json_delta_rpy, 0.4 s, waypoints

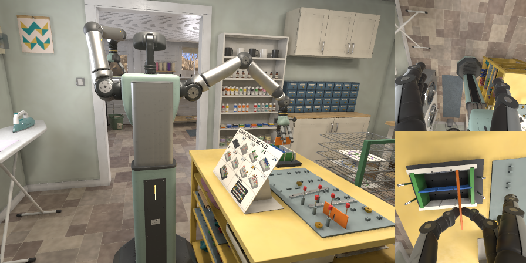R -15 -815 1009, -1 -4 -100, -100 1 1, 0, tips 0 -9 144, 23 89 140, 0 8 146, -23 82 144. L 510 228 1363, 0 0 -100, 0 -100 0, 126, tips 0 76 145, 23 -74 147, 0 -74 147, -23 -74 147. Base. Camera -1301 58 1432, 94 -23 -26, -23 -97 3

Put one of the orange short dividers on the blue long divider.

{"right": {"position": {"x": 18.0, "y": -8.1, "z": -27.1}, "rotation": {"roll": -0.2, "pitch": -0.1, "yaw": 0.1}, "grip": 0.01, "thumb": {"thumb_x": 0.0, "thumb_y": 9.5, "thumb_z": -4.5}, "index": {"index_x": 0.0, "index_y": 0.4, "index_z": -0.1}, "middle": {"middle_x": 0.0, "middle_y": -15.5, "middle_z": -7.8}, "ring": {"ring_x": 0.0, "ring_y": -0.3, "ring_z": 0.2}}, "left": {"position": {"x": -0.4, "y": -0.1, "z": 0.1}, "rotation": {"roll": -0.1, "pitch": -0.1, "yaw": 0.0}}, "base": {"forward": -0.3, "left": -0.4, "turn_left": 0.0}}
